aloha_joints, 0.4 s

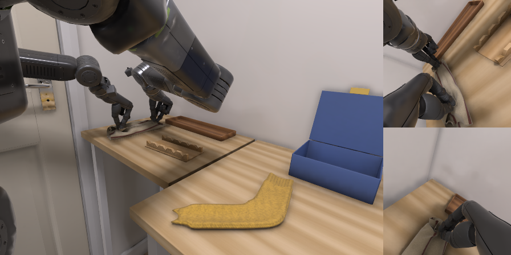R joints 53 41 -53 80 27 -74 84, 615 -336 42, 17 16 -97, 68 -74 0, 0, tips 14 40 125, 25 48 125, 6 50 126, -10 43 56, -22 42 51. L joints 75 -11 -92 59 50 -51 22, 524 -205 42, 19 13 -97, -57 82 0, 0, tips 14 -41 125, 23 -45 124, 7 -48 126, -10 -43 56, -22 -41 51. Torso joints 327. Base. Camera -242 -285 273, 93 -22 -30, -22 -97 3
[1.313, -0.187, -1.612, 1.030, 0.875, -0.891, 0.386, 0.00, 0.014, -0.041, 0.125, 0.023, -0.045, 0.124, 0.007, -0.048, 0.126, -0.010, -0.043, 0.056, -0.022, -0.041, 0.051, 0.922, 0.720, -0.920, 1.403, 0.465, -1.298, 1.469, 0.00, 0.014, 0.040, 0.125, 0.025, 0.048, 0.125, 0.006, 0.050, 0.126, -0.010, 0.043, 0.056, -0.022, 0.042, 0.051, 0.327, 0.000, 0.000, 0.000]

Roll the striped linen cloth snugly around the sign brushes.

[1.314, -0.201, -1.627, 1.045, 0.838, -0.911, 0.420, 0.00, 0.016, -0.059, 0.119, 0.021, -0.040, 0.122, 0.006, -0.040, 0.121, -0.010, -0.043, 0.056, -0.021, -0.041, 0.051, 0.893, 0.751, -0.905, 1.441, 0.468, -1.275, 1.489, 0.00, 0.016, 0.058, 0.119, 0.022, 0.041, 0.122, 0.005, 0.042, 0.122, -0.011, 0.043, 0.056, -0.022, 0.042, 0.051, 0.327, 0.000, 0.000, 0.000]
